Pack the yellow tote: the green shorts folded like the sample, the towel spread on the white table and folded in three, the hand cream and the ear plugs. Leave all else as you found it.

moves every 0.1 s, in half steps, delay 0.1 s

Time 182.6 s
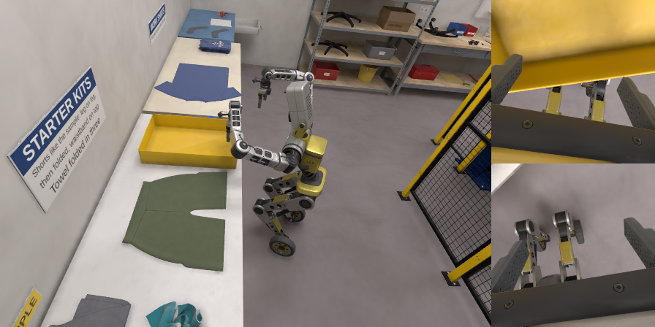C543 R556743665500600500537500593110e626697681 L507762591500600500537500593110e518730524

hold
R500496500 L500496500
R500488500e500488500 L500488500e500488500
R500478500e500476500 L500478500e500476500
R500468500e500466500 L500468500e500466500
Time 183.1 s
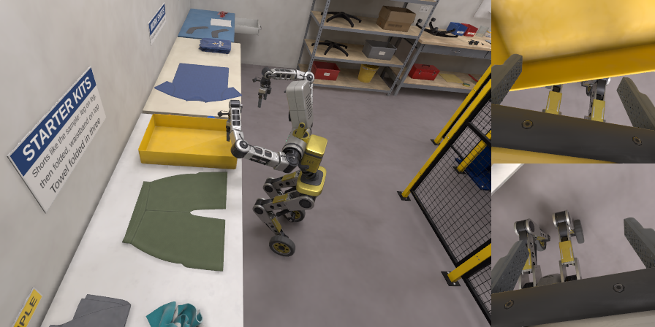C543 R556740665500600500537500593110e626695681 L507759591500600500537500593110e518727524

R500460500e500462500 L500460500e500460500
R500448500e499456497 L500448500e501454503
R500450500e499456497 L500450500e501456503
R500456500e500458500 L500456500e500458500
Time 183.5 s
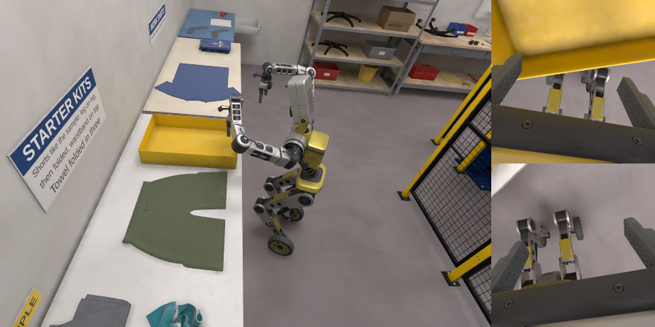C543 R556730665500600500537500593110e626686680 L507749591500600500537500593110e518718524

R500458500e500458500 L500458500e500458500
R500460500e500458500 L500458500e500458500
R500458500e500458500 L500458500e500458500
R500458500e500458500 L500458500e500458500
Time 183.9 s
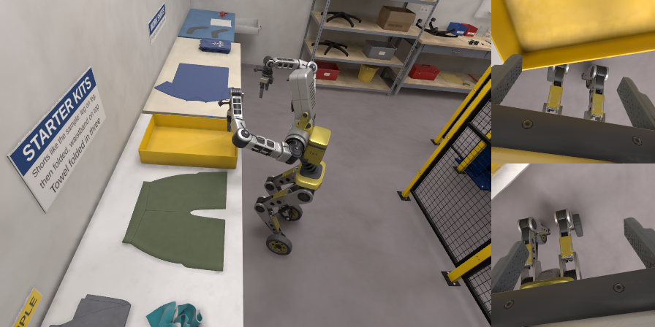C543 R556721665500600500537500593110e626677680 L507740591500600500537500593110e518709524

R500460500e500458500 L500460500e500458500
R500460500e500458500 L500460500e500458500
R500458500e500458500 L500458500e500458500
R500456500e500458500 L500458500e500458500
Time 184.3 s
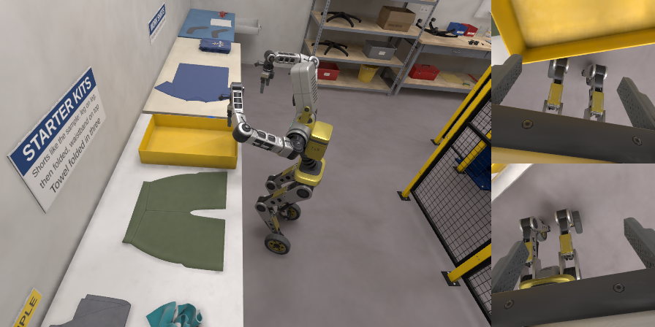C543 R556712665500600500537500593110e626668680 L507731591500600500537500593110e518700524

R500458500e500458500 L500458500e500458500
R500460500e500458500 L500460500e500460500
R500460500e500460500 L500460500e500460500
R500460500e500460500 L500460500e500460500
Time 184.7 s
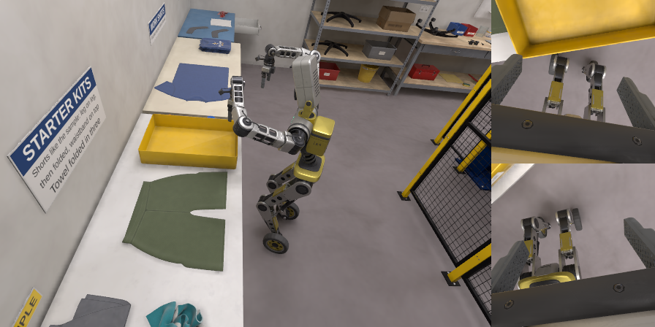C543 R556703665500600500537500593110e626659680 L507722591500600500537500593110e518691524

R500460500e499460502 L500460500e500460500
R500462500e499458502 L500460500e500460500
R500466500e501460503 L500464500e499460497
R500472500e501464503 L500472500e498466496
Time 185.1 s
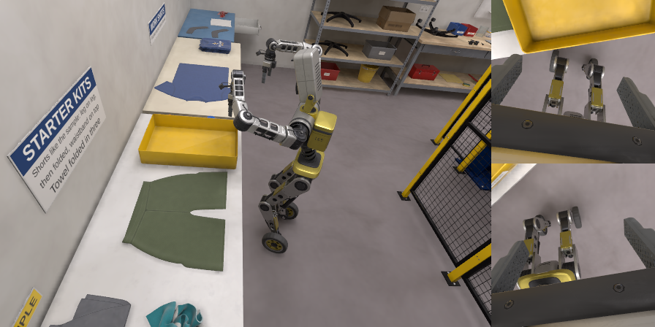C543 R556695665500600500537500593110e626650680 L507714591500600500537500593110e518682524

R500484500e501478503 L500484500e499480497
L500496500
hold
R500498500
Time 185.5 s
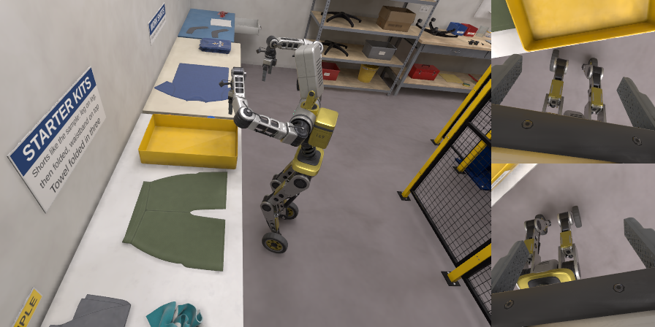C543 R556693665500600500537500593110e626648681 L507712591500600500537500593110e518680524

hold
hold
R495496504504508505500e503504507 L497494493503500507500
R491494511507516511500e504510512 L495490485504500512500e508484472
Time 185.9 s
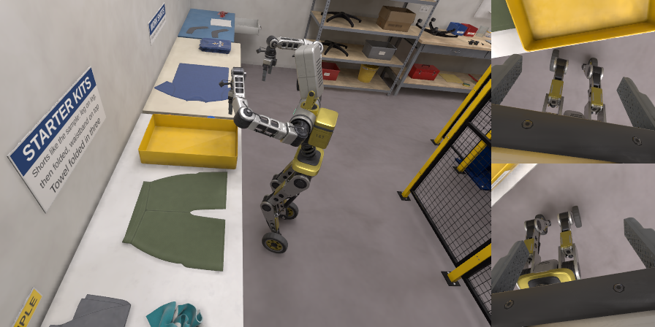C543 R556693666499600501539499592110e626648681 L507712591498600501537500593110e518680523

R490494513509520512500e505512515 L495486481505500515500e511480467
R490494513509520512500e504512512 L495486481505500515500e511482467
R488494512511520513500e507504504 L494488482508500514500e510488469
R488494512511520513500 L494488482506500513500
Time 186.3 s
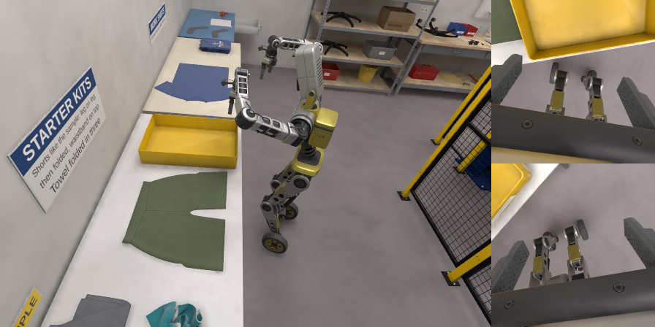C543 R553692668490599509552498585110e627650684 L506709587487599505537500593110e521676516

R491492511509520512500 L493486481505500515500
R490492513508520514500 L494488482505500515500
R490492513509520512500e506502501 L494488482506500513500
R490492513511520513500e500506507 L494486482508500514500
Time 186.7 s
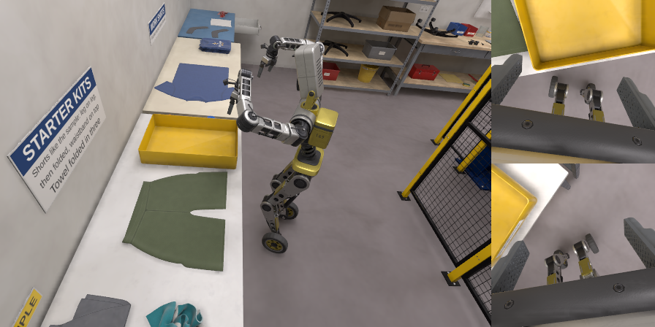C543 R551690671482597517565498576110e629649683 L505706583477597509537500593110e522676510

R490494513509520512500e502502504 L494488482507500516500
R490494513509518512500e505496496 L493488484505500515500
R495496509506510509500 L496492491
hold
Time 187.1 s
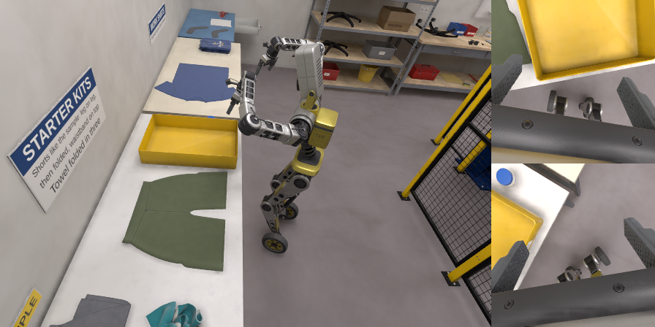C543 R549689673477594525574500568110e629649683 L504704580468594513537500593110e524676505

R500500500500500500500 L500500500
R500500500
hold
B500500503
B500500508
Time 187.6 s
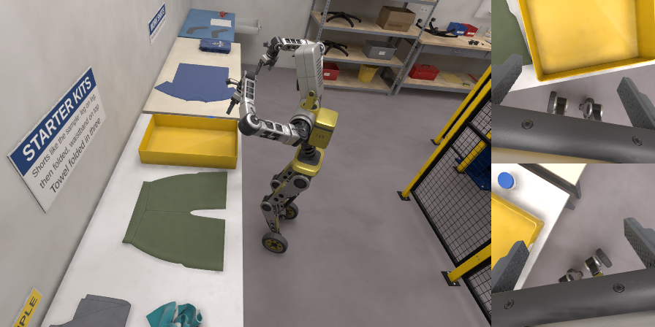C543 R549689673477594525574500568110e629649683 L504704580468594513537500593110e524676504

B500500514
B500500519
B500500525
R498500499 L501500498 B500500531
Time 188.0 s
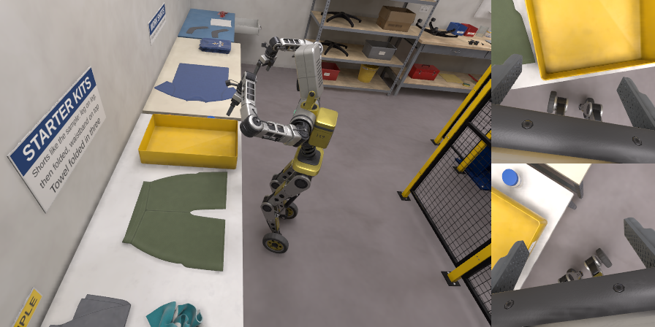C543 R545689670476594524570500571110e623649683 L504704574468594511533500594110e528676499

B500500537
B500500541
B500500546
B500500551
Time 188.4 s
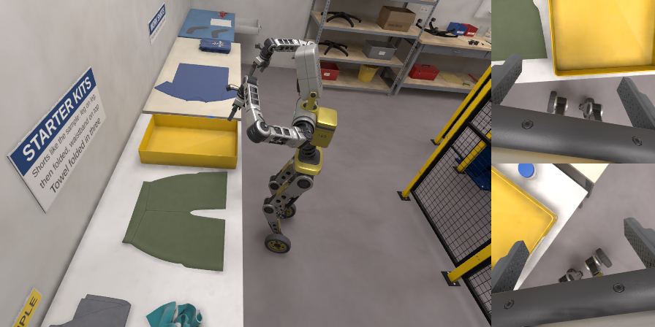C543 R535689660473594521562500579110e610649682 L505704561467594507522500598110e538676488

B500500556
L499500497 B500500560
B500500564
B500500568
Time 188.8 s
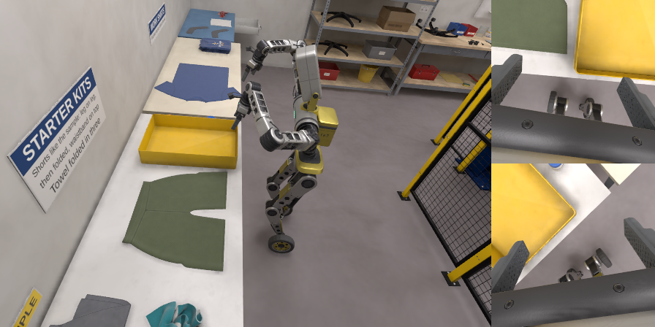C543 R522689644470594517548500588110e591649679 L509704541466594502505500600110e555676475

R499498497 B500500572
B500500575
B500500578
B500500580
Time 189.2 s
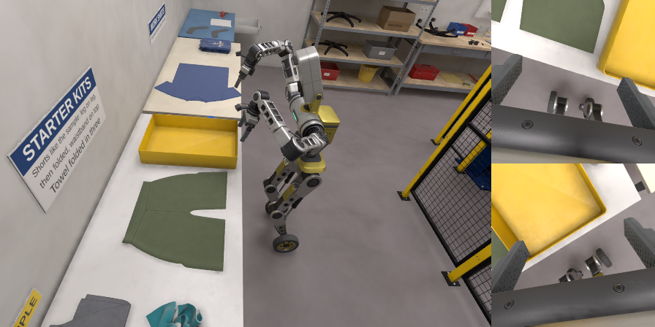C543 R509689621467594510527500596110e569649669 L519704518466594494483500599110e579676463

B500500582
B500500584
B500500585
B500500586
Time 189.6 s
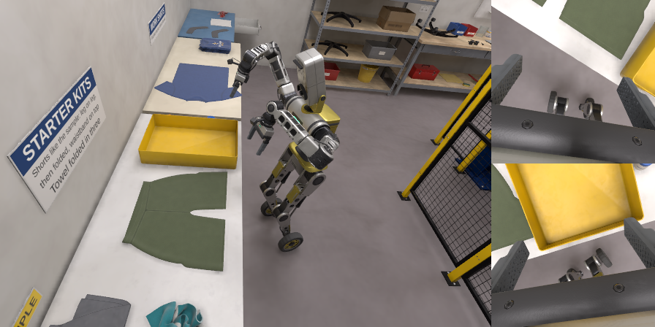C543 R501689592466594501503500600110e548649654 L537704495469594486460500591110e608676456

B500500587
B500500588
B500500587
B500500586
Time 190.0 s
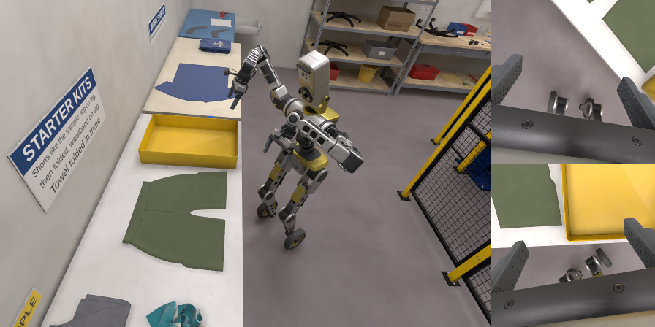C543 R501689561467594492477500597110e530649632 L561704476473594478437500578110e640676457

B500500585
B500500584
B500500583
B500500581
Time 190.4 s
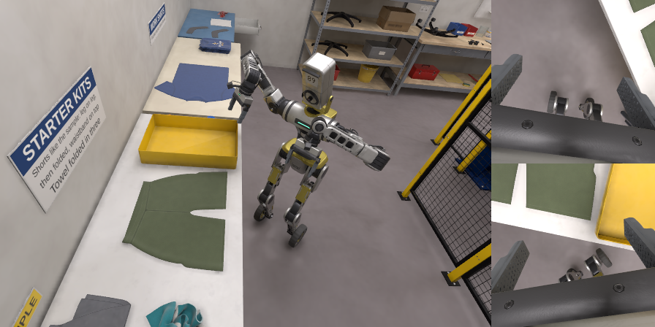C543 R509689531470594484453500588110e519649608 L588704464480594472420500560110e669676466

B500500578
B500500575
B500500572
B500500569
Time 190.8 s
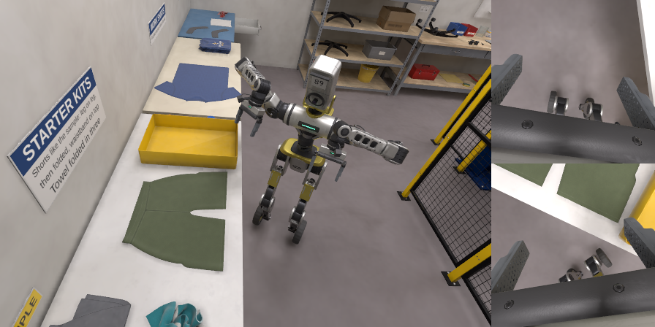C543 R522689507474594478434500575110e514649584 L614704459487594469408500540110e693676479

B500500565
B500500561
B500500556
R499500502 B500500552
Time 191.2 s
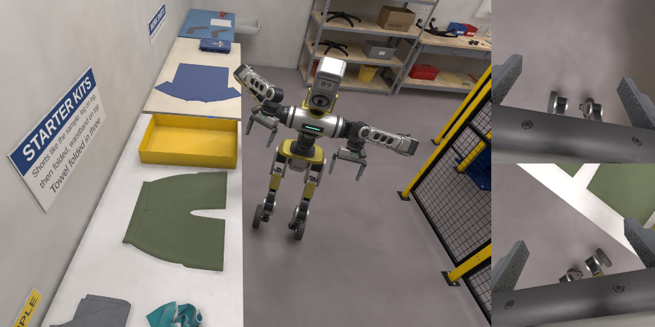C543 R537689489479594473421500561110e515649564 L637704460493594467402500521110e709676494

B500500547
B500500542
B500500537
L497500501 B500500532
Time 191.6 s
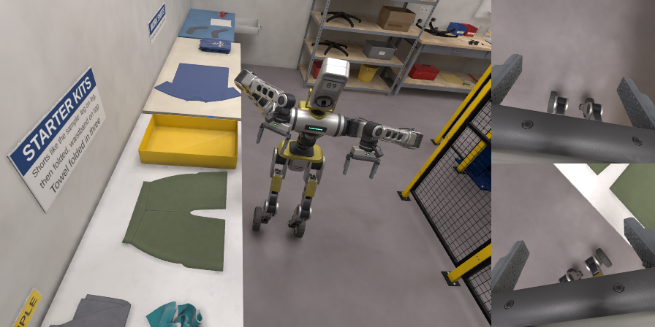C543 R550689479483594470413500550110e517649551 L652704463497594466400500508110e719676506

R498500499 B500500526
B500500520
R497502501 B500500514
L498500499 B500500509
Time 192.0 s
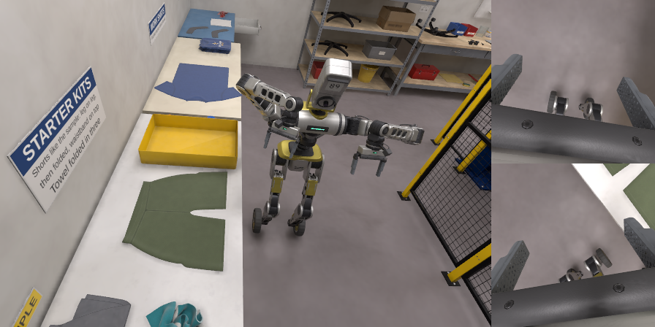C543 R557689474485594469410500544110e519649544 L660704466500594466400500501110e723676512

R499500502
hold
hold
hold
hold
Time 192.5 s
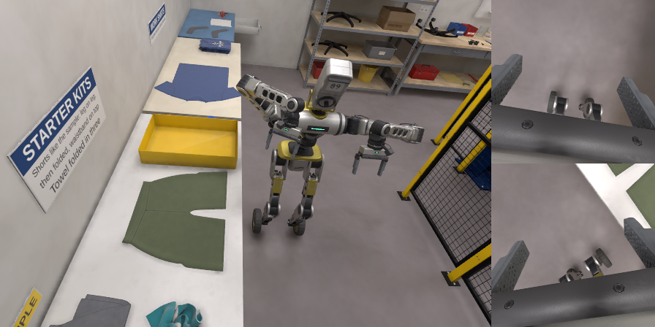C543 R558689473485594469410500543110e519649544 L661704466500594466400500499110e723676513

B505500500
B517500500
B532500500
B546500500
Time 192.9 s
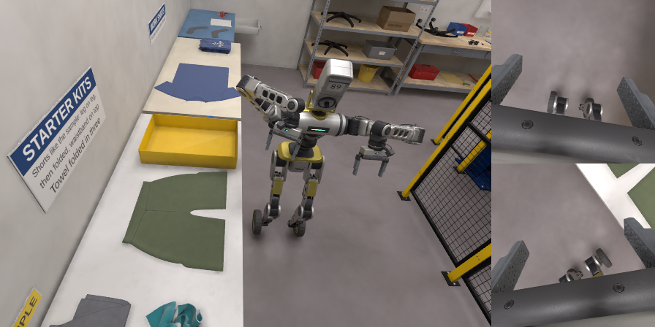C543 R558689468485594469410500543110e519649537 L661704460500594465400500500110e723676506

B554500500
B556500500
B552500500
B542500500
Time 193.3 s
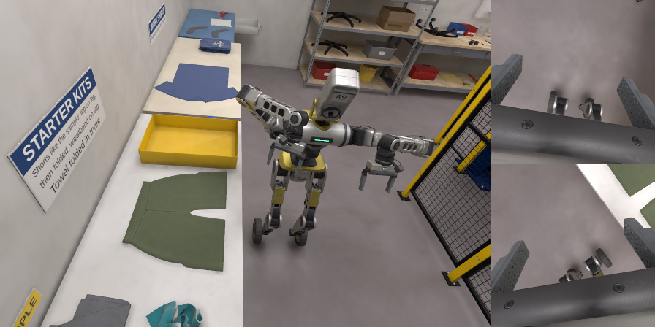C543 R558689443485594469410500543110e519649514 L661704436500594466400500499110e723676483

B529500500
B513500500
B503500495
B503500485
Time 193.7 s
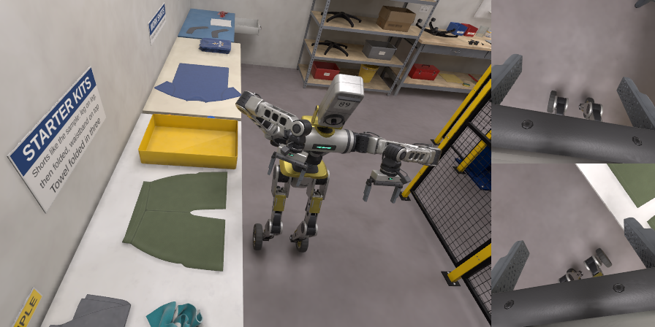C543 R558689436485594469410500543110e519649506 L661704428500594466400500500110e723676475

B508500472
B514500461
R497502498 L498502496 B518499451
B521499441
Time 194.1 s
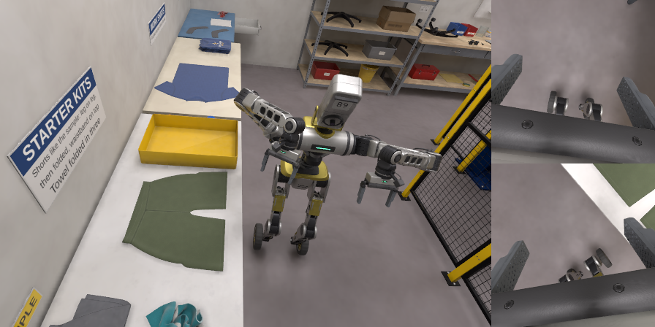C543 R547689438482594471415500553110e516649513 L649704420496594466401500511110e715676459

L496500500 B524498433
B526498428
B527498424
B527498421
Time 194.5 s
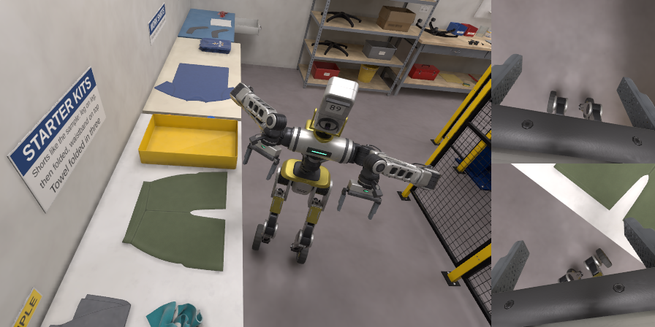C543 R526689446476594475428500569110e511649525 L621704406489594468405500531110e695676430

R499500502 B527498421
R499500502 B527498423
B526499426
B523499432
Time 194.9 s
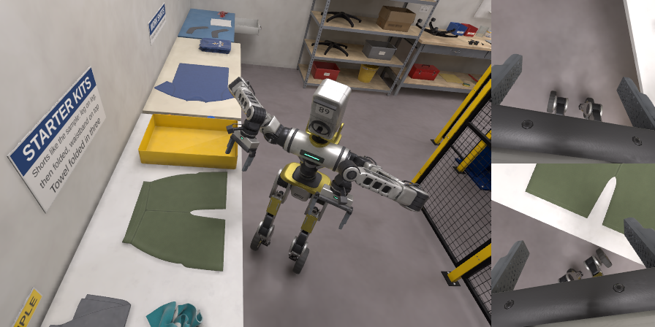C543 R505689459471594481446500584110e510649539 L589704398482594471415500552110e667676404

B521499439
B518499447
B515499457
R501500498 L503500499 B511499468
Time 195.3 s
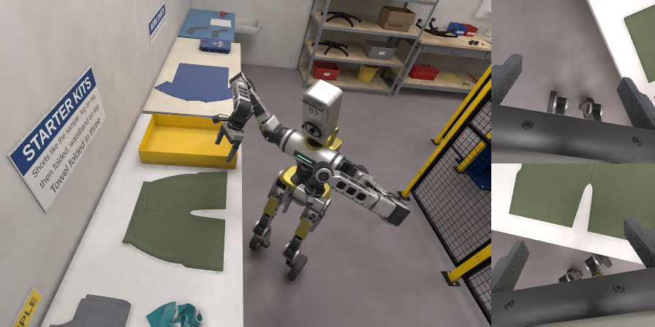C543 R493689471469594486460500592110e511649549 L566704397478594474424500565110e644676391

B507500480
hold
R502500497 L503500499
hold
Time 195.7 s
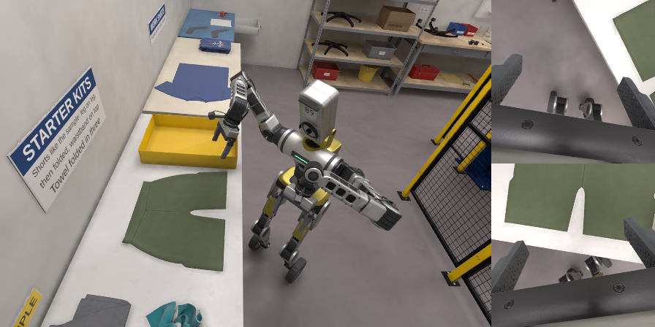C543 R491689473468594488463500593110e511649551 L562704397477594475427500568110e639676388

R500500500
hold
hold
hold
R506508487502492497500 L511508523506500494500
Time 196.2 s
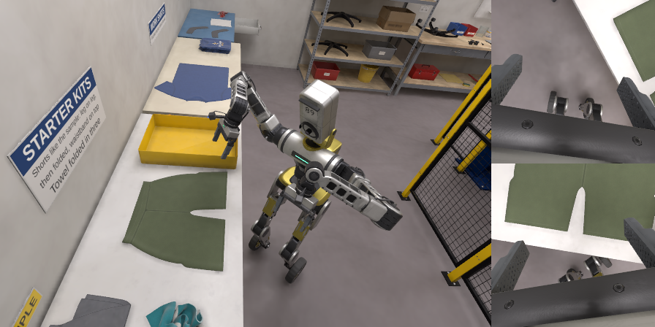C543 R492689473468594488463500593110e511649551 L562704397477594475427500568110e639676388

R513514475504486493500e484506476 L521516546511500490500
R516518470505484491500e477512469 L525518555512500488500
R514518469505484491500e481510470 L527518556513500487500
R514518469505482491500e488504469 L527518556513500487500
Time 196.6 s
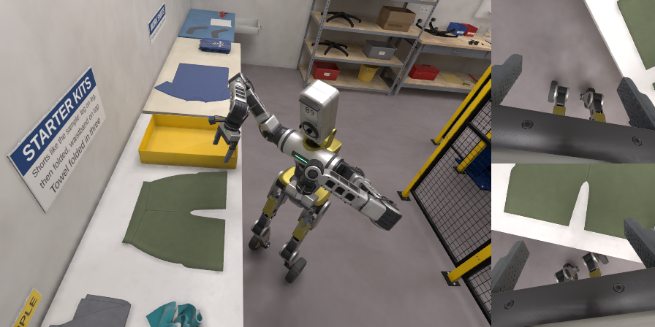C543 R494692468474596488455499589110e508651545 L566707406483597482427500568110e638675389

R516518470505482491500e490504470 L525518555515500488500
R516518470504482493500e484510469 L527518556515500488500
R516518470504484493500e480516467 L527516556515500488500
R515518472505484491500e483514466 L525516555513500487500
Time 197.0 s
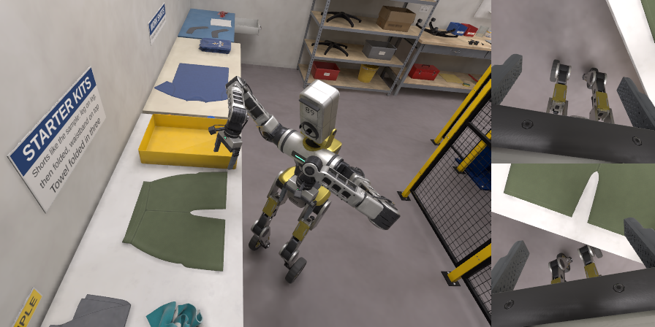C543 R497696461481597489443498582110e505652538 L572711418492599491427500568110e636675389

R513516471505482491500 L525518555513500487500
R513516471505482491500 L525518555515500488500
R516516470505484491500e489512465 L527516556515500488500
R516518470505484491500e482520463 L528516554513500487500
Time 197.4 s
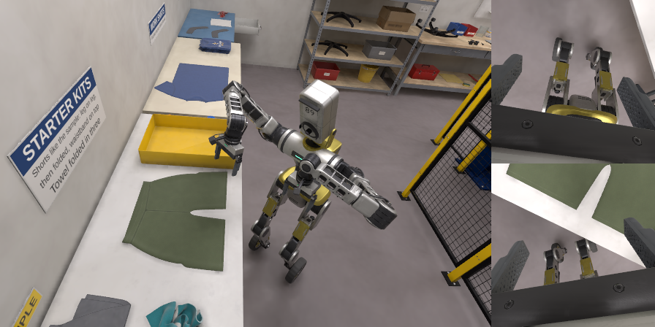C543 R501699455488599491433499574110e503654531 L577715430501600501427500568110e633675389

R514518473504484493500e488518467 L524516552513500487500
R508510484502490497500 L515510533
L505502510504500498500
hold
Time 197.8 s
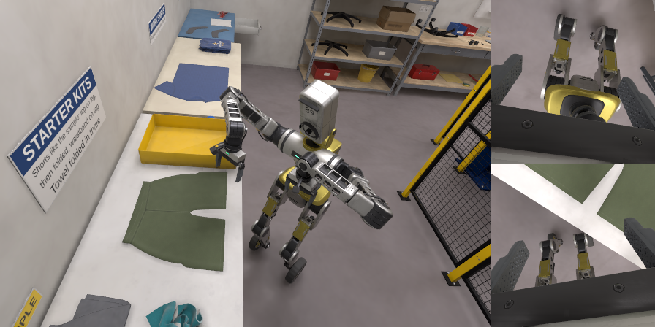C543 R503702451493599493427500568110e501657526 L581717439508599508427500568110e631676389

R500500500
hold
B509500500
B524500500
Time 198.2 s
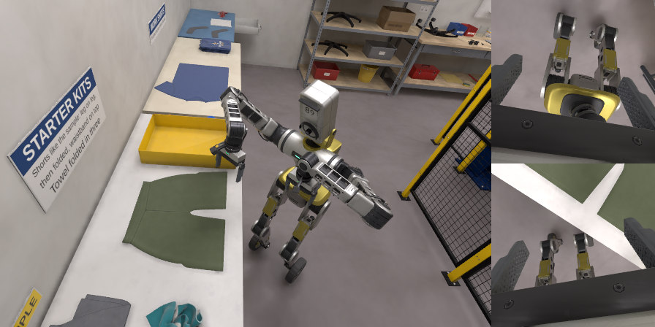C543 R503702450493599492427500568110e501657525 L580717439508599509427500568110e630676388

R496504495501500498500 B540500500
B550500501
B553500501
R502498501 B549500500
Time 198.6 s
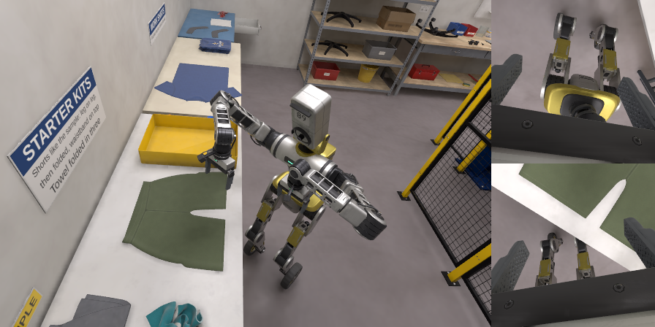C543 R489702435493600493427500568110e487657511 L567717424508599509427500568110e617676374

B538500500
B522500500
B507500498
B500500491
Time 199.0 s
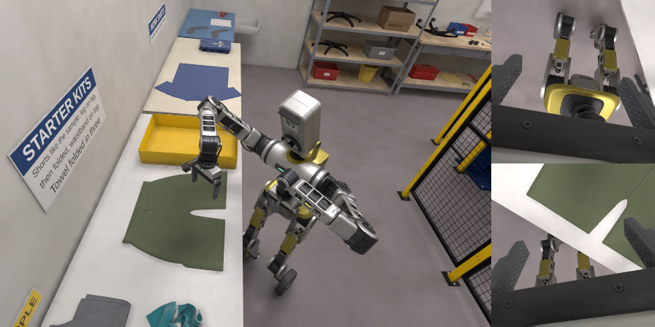C543 R481702427494600493427500568110e480657502 L559717415508599509427500568110e609676366

B501500480
R497502501 B505500467
B508500456
B510500447
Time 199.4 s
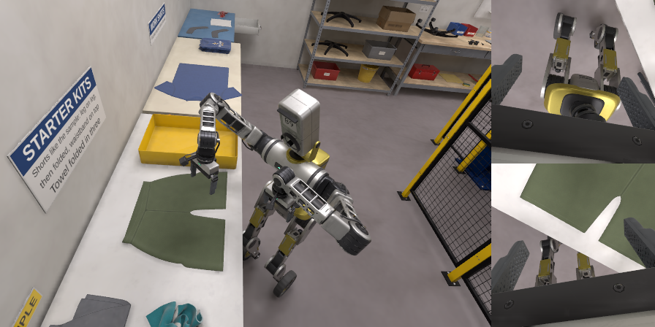C543 R476702436493600494433500574110e481657511 L552717417509599508433500574110e598676363

L499500502 B511499438
R499500502 B512499431
B512499426
B513499423
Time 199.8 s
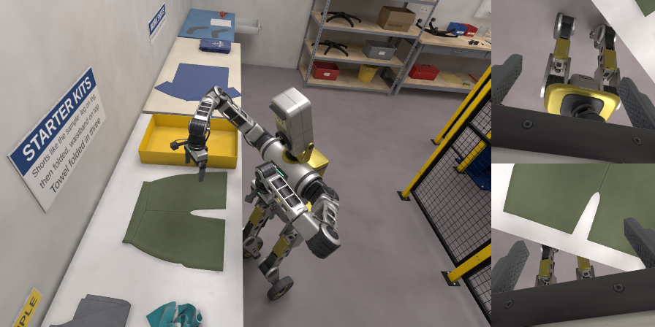C543 R465702456492600495449500586110e485657529 L536717422510599506449500586110e570676360

B513499421
B513499421
B513499422
B513499426
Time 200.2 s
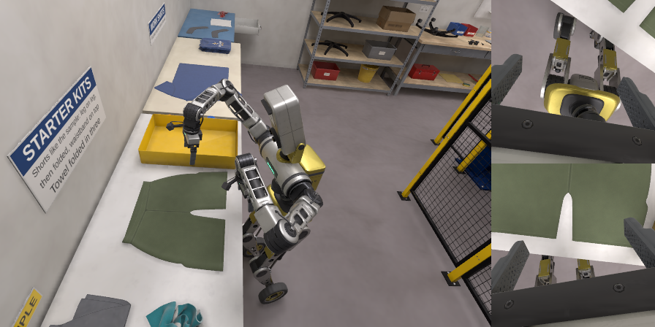C543 R458702481491600497471500596110e495657547 L519717432511599503471500596110e538676363

B512499431
B510500439
B508500447
B507500456
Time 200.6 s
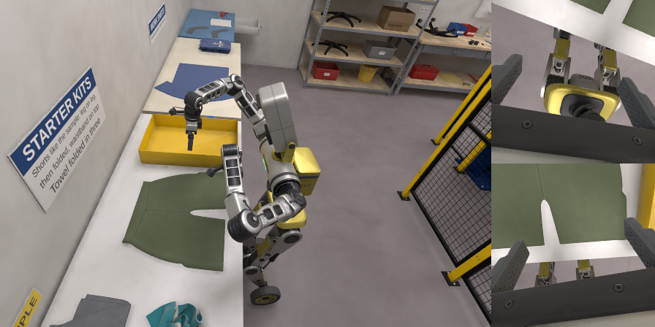C543 R457702502490600499489500599110e505657560 L508717442512599501489500599110e513676372

B506500467
R498500499 B504500478
L501500498 B502500490
R502500497
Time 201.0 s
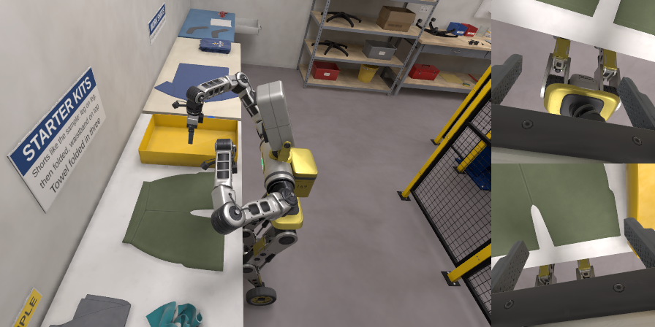C543 R458702510490600499496500600110e510657565 L504717447512599500496500600110e504676376

R501500498
L501500498
hold
L500500500
hold
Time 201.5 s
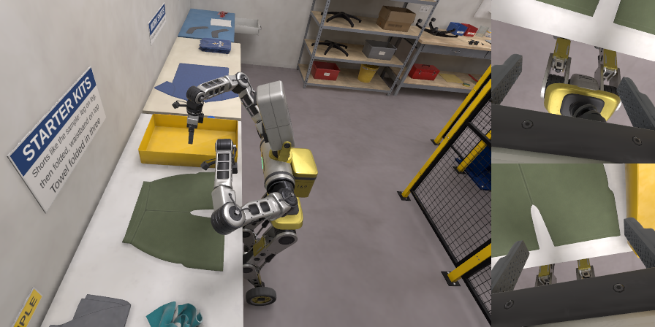C543 R458702510490600500496500600110e509657564 L504717446512599501496500600110e505676375

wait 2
R500506500e500506500 L500506500e500506500
R500520500e500520500 L500520500e500520500
R500538500e500536500 L500536500e500536500
R500550500e499544502 L500550500e498546499
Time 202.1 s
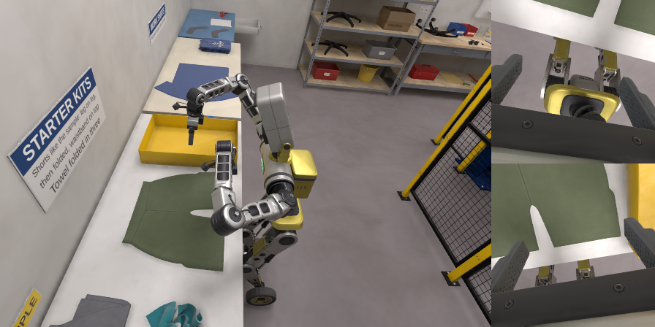C543 R458707510490600500496500600110e509661564 L504721446512599500496500600110e505680375

R500550500e499544502 L500552500e498546499
R500546500e499542502 L500546500e498544499
R500540500e500540500 L500540500e500540500
R500538500e500540500 L500538500e500538500
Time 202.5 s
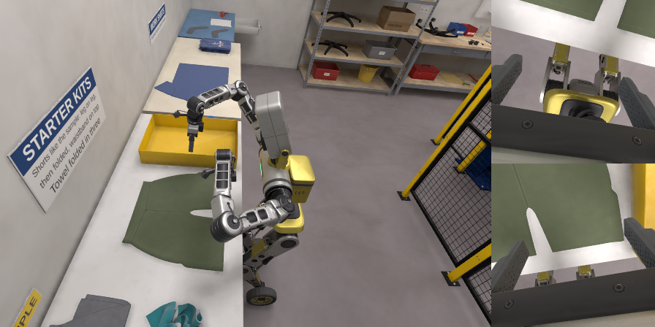C543 R458717510490600500496500600110e509670565 L504732446512599500496500600110e504689375

R500538500e501538498 L500538500e500538500
R500538500e501540498 L500536500e500538500
R500528500e502538497 L500528500e502536501
R500514500e501524498 L500514500
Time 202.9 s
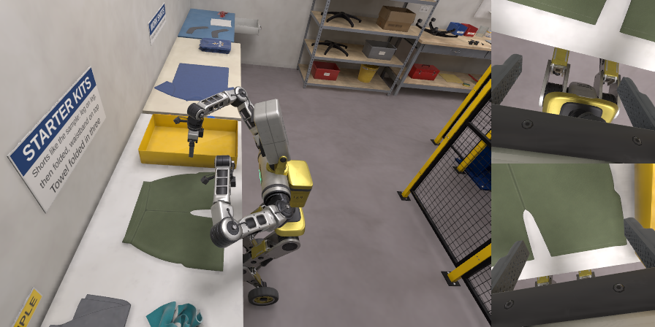C543 R458724510490600500496500600110e509678564 L504739446512599501496500600110e505698375

hold
hold
hold
hold
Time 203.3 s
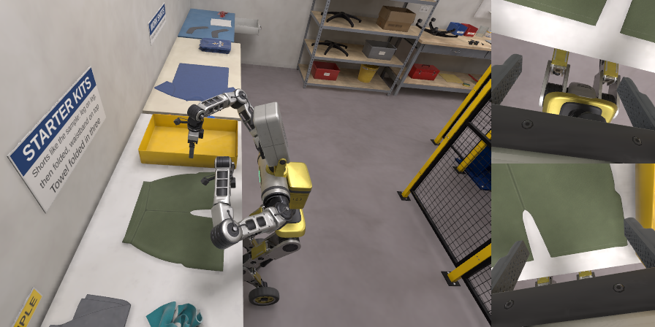C543 R458725510490600500496500600110e509679564 L504739446512599501496500600110e505698376

hold
R501500503
R500498507499502502500
R499494513497506501500
R498490522495510501500e518496513
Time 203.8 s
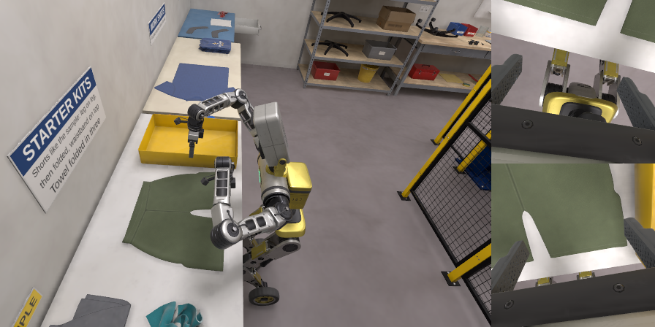C543 R458724511490599499498501600110e510679565 L504740446512599500496500600110e505698375

R497488531493514503500e525492520
R499486539492516502500e529494525
R500484547489518503500e535498531
R501482552486522503500e542500535
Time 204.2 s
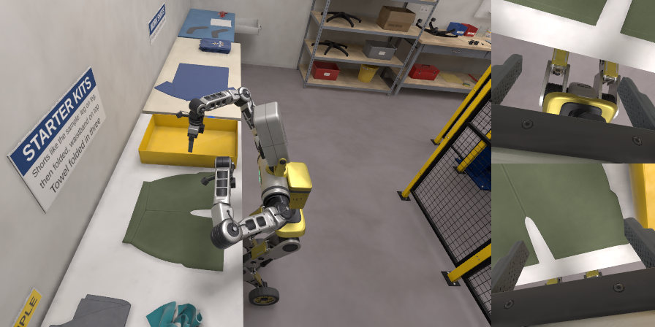C543 R457721519488599494510507599110e516678571 L504740446512599501496500600110e505698375

R504482559484524504500e547502538
R506482562479526504500e551506543
R510482565476528504500e554512545
R511484566473530502500e558520547
